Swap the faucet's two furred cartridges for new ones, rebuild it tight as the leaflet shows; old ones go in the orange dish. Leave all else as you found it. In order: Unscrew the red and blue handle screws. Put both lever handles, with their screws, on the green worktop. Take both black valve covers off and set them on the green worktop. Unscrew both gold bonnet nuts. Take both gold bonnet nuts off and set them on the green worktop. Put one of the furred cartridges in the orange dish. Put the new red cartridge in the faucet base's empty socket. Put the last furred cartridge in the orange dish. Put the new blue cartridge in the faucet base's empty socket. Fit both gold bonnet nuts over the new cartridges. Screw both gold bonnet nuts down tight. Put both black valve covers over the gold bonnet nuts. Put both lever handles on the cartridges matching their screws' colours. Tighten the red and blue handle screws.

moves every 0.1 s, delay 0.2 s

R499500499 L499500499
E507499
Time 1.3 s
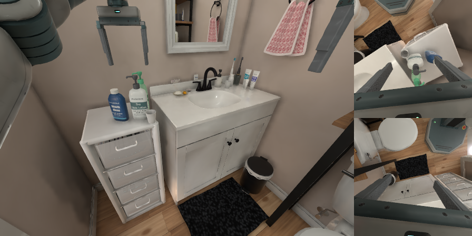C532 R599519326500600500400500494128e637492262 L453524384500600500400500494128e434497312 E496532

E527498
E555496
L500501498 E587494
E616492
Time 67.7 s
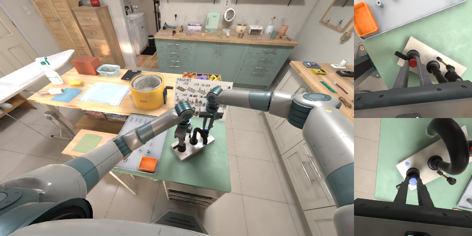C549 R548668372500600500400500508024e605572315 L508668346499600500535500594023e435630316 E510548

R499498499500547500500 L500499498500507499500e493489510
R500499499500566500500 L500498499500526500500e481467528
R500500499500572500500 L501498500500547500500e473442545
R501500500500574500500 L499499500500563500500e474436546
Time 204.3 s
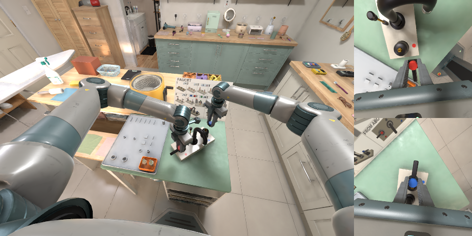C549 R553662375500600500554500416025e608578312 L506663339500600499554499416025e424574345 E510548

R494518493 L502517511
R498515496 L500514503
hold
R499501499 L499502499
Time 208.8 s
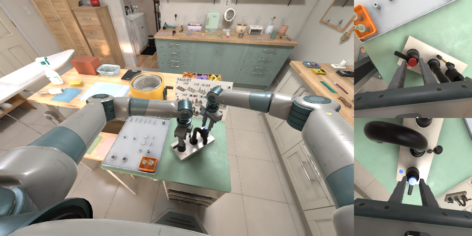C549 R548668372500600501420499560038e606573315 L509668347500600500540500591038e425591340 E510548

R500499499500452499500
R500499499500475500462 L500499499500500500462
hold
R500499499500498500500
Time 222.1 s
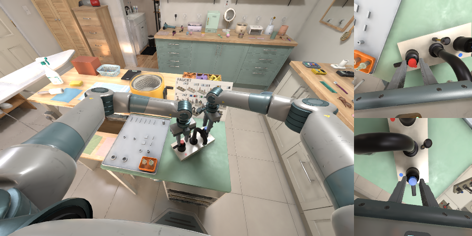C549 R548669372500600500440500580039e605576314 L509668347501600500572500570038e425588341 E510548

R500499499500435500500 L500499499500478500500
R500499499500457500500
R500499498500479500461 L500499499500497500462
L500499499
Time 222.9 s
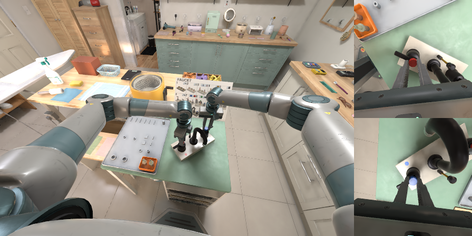C549 R548669372500600500401500512024e605574315 L508669346500600500540500592024e424591340 E510548

R499499499500553500500 L500499500501510500500
R499499499500567500500 L500499499500531500500e503489505
R499499499500572500500 L500499499500553500500
R499499499500574500500 L500500500500567500500
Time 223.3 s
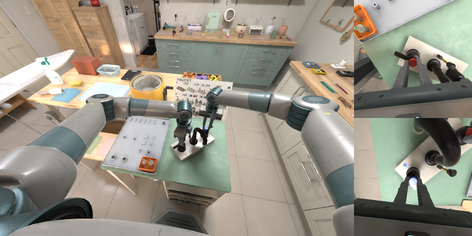C549 R548669372500600500417500556024e605575315 L508669347500600500551500586024e424590341 E510548

R499499499500574500500 L500500500500572500500
R499499500500575500500e497504500 L501500500500574500500e505482506
R499499500500575500500 L501500501501574499500
R499499500500575500500 L501500501501575499500
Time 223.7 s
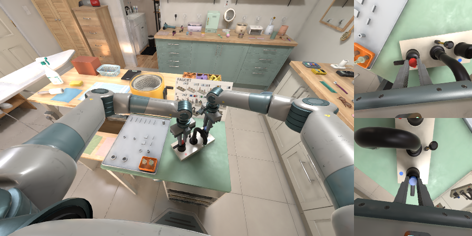C549 R549669373500600500487500599024e606576314 L508668347500600500597500525024e426584343 E510548

R499499500500574500500 L502500501500575499500
R499499500500574500500 L502500501500575499500e506484505
R499499501501574500500 L502500501500574499500
R499499501501575500500 L502500501500574499500
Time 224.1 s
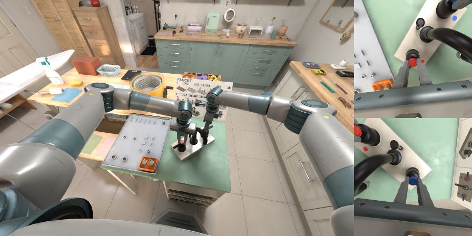C549 R549669373501600500558500581024e606578314 L508669347499600499588500452024e427579345 E510548

R499499501501575500500 L503500500500574499500e506485504
R499499501501575500500 L503500500500575499500
R499499501501574500500 L503500500500575499500
R500499501501574500500 L504500500500575499500
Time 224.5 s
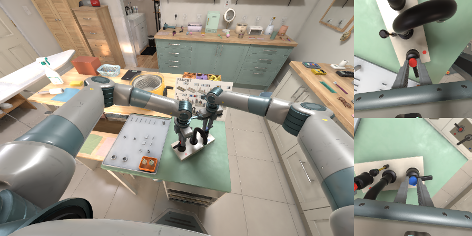C549 R549669372500600499600500509024e606581313 L508669347499600500522500402024e429573346 E510548

R500499501501574499500 L504500499499575499500e507487503
R500499501501575499500 L504500499499575499500e508486503
R500499500501575499500 L504500498499575499500
R501499500501575499500 L503500498499574499500
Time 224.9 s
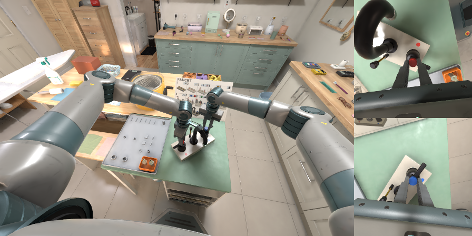C549 R549669372500600499565500424024e607584312 L508669347499600500432500427024e431568347 E510548

R501499500500574500500e496507500 L503500498500574500500
R501499500500568500500 L503500497500574500500
R501499500500548500500 L503500497500575500500
R501499499500527500500 L502500497500569500500
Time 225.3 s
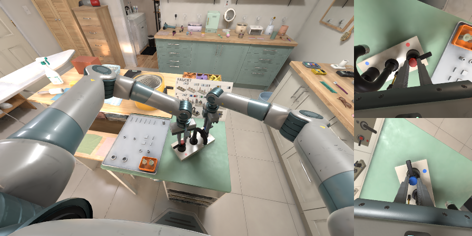C549 R548669372500600500495500400024e606587311 L508669347500600500400500492024e432564347 E510548

L502500497500549500500
hold
R501499499
hold
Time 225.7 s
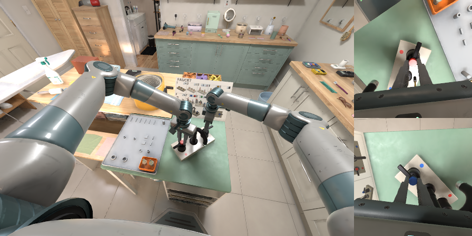C549 R548669372500600500463500407024e606588310 L509669347500600500419500559024e433562348 E510548

hold
R501499499500500500515 L501500497500501500515
hold
hold
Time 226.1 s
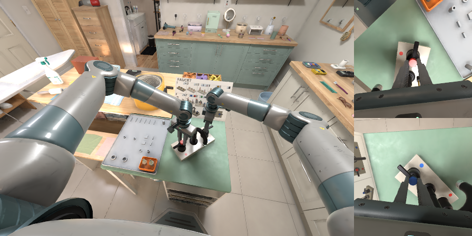C549 R548669372500600500463500407024e606588310 L509669347500600500422499562025e434562348 E510548

R500499499500499500500 L500499499500485500500e501501500
R499499499500497500500 L499499499500462500500
R499499499500484500500 L499499499500442500500
R499499499500462500500 L499500499500431500500
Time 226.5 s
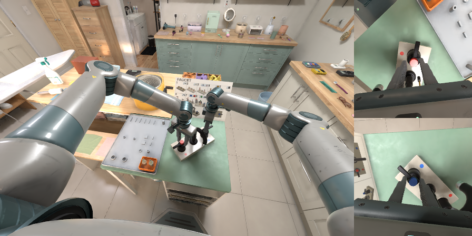C549 R548669372500600500464500407039e606587310 L509669347500600500417499556039e433562348 E510548

R500499499500443500500 L499499499500427499500e494513498
R500499500500432500500 L500499499500426499500
R499498499500428500500 L500499499500426500500
R499498499501426500500 L500500499500427500500e497512498
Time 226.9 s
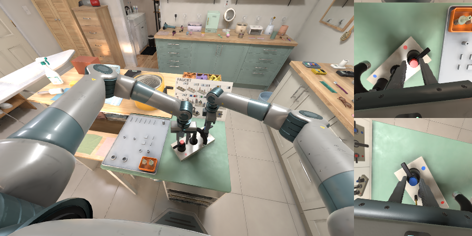C549 R548669372500600499507499400039e606585311 L509669347500600500402500481039e431566347 E510548

R499499498501426500500 L500499499500427500500
R499499499500426500500 L500499499500427500500
R500499499500427500500 L500499498500426500500
R500499499500427500500 L499499499500426500500
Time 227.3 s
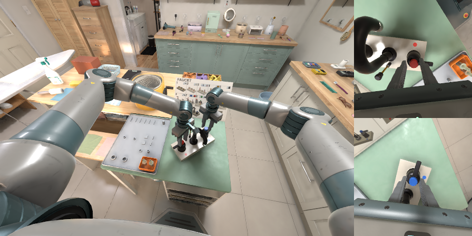C549 R548669372500600500580500440039e606582312 L509669347500600499449499414039e430570346 E510548

R500499499500426500500 L499499499500426500500e496514497
R500498499500426500500 L500499499501426500500
R500498499500426500500 L500500499501426500500
R500499499500426500500 L500500499500426500500
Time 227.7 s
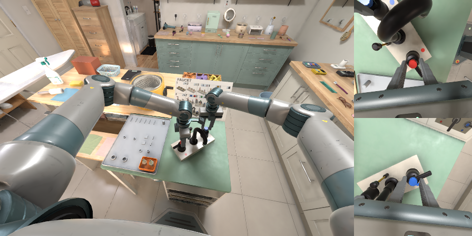C549 R548669372501600500595499531039e606580313 L509669347500600499542499409039e428575345 E510548

R500499499500426500500 L500499499500427500500e497515496
R500499499500426500500 L499499499500427500500
R500499498500427500500 L499499499500427500500
R500499498500427500500 L499500499500426500500
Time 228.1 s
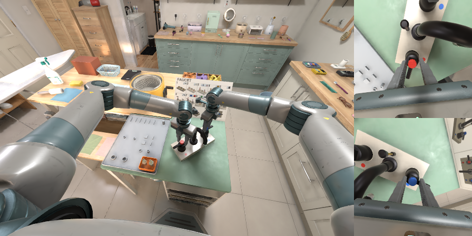C549 R548669372500600500548499588039e606577314 L509669347501600500593499462039e426580344 E510548

R500500499500427500500 L500499499500426500500e499516495
R499499499500426500500 L500499499500426501500
R499499499499426500500 L500499499500426501500
R500498499500426500500 L500500499500438500500
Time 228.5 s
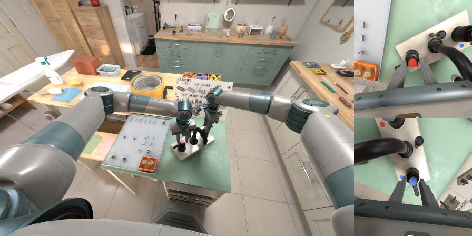C549 R548669372500600501456499590039e606576314 L509669347501600500584500554039e425586342 E510548

R500499499500426500500 L500499499500460500500
R500499499500437500500 L500499499500480500500
R499499499500460500500
R500499499500481499462 L500500498500498500461
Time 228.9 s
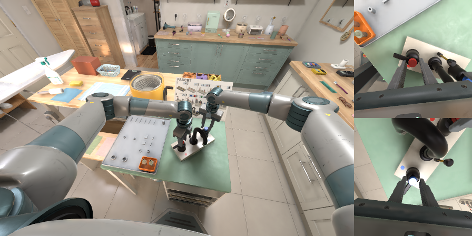C549 R548669372500600500407499536039e606574314 L509669347500600500544500590039e424590340 E510548

hold
L500499500501500500500
hold
R499499499500511500500
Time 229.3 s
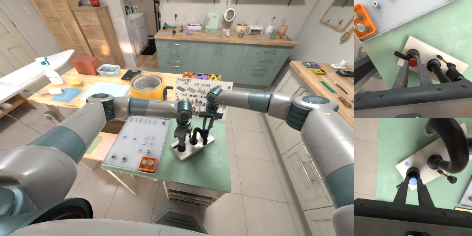C549 R548669372500600500401500511024e605574315 L509669347500600500540500592024e425591340 E510548

R499499499500533500500e497500501
R499499499500555500500 L500500500501507500500
R499499499500568500500 L500500500501524500500
R499499498500572500500 L500500500501543500500
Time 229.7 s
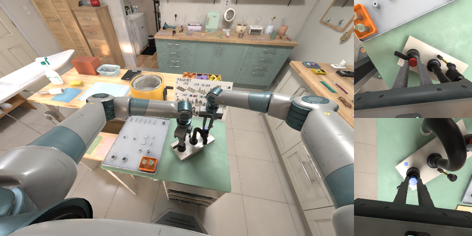C549 R548669372500600500405500531024e605574315 L508669347500600500540500591024e425590340 E510548

R499499499500574500500 L500500500501559500500e502484506
R499499499500574500500 L500500500501568500500
R499499499500574500500 L500500501500573499500
R499499499500574500500 L500500501500574499500
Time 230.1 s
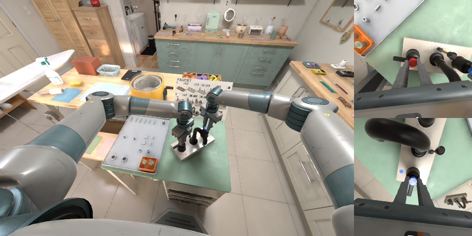C549 R548669373500600500459500591024e605576315 L508669347500600500579500562024e425586342 E510548

R499499500500574500500 L501500501500575499500e505482506
R499499500500574500500 L501500501501575499500
R499499500501574500500 L502500501501575499500
R499499500501574500500 L502500501501574499500
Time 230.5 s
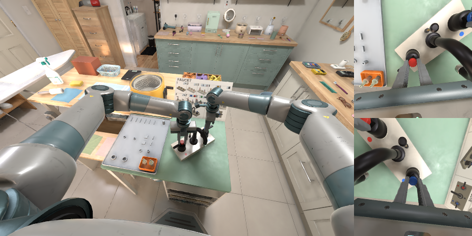C549 R549669373500600500542500591024e606578314 L508669347500600499598500482024e427580344 E510548

R499499500501574500500 L503500500500574499500e505485504
R499500501501574500500 L503500500500575499500
R499500501501574500500e497506500 L504500500500575499500
R499500501501574500500 L504500500500575499500
